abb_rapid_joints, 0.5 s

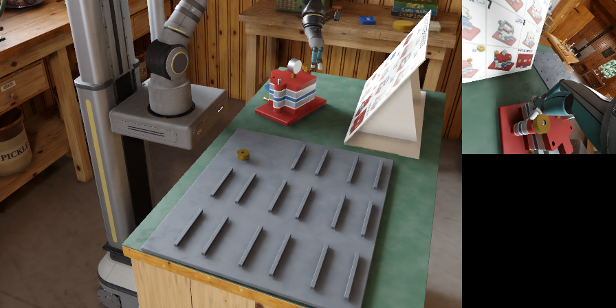R joints -73 34 -51 82 -11 80 100, 466 175 121, 0 0 -100, 32 -95 0, 0, tips 26 53 97, 15 25 97, 4 37 103. Torso joints 489. Base. Camera 728 -1112 657, -32 77 -55, 92 38 -1
MoveAbsJ [-72.5,33.9,-50.6,82.5,-11.3,79.7,100.2], vmax, fine, tool0;
g_MoveTo 0.0;
Set_thumb [25.9,53.0,97.4];
Set_index [15.4,25.0,96.9];
Set_middle [4.2,37.2,102.8];
Set_torso [489.3];
Set_base [0.0,0.0,0.0];

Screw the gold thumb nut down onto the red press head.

MoveAbsJ [-72.7,33.7,-50.7,82.8,-11.5,80.1,100.0], vmax, fine, tool0;
Set_thumb [12.9,36.9,104.2];
Set_index [17.8,41.3,105.1];
Set_middle [3.8,41.9,105.2];
Set_base [0.0,0.1,0.0];
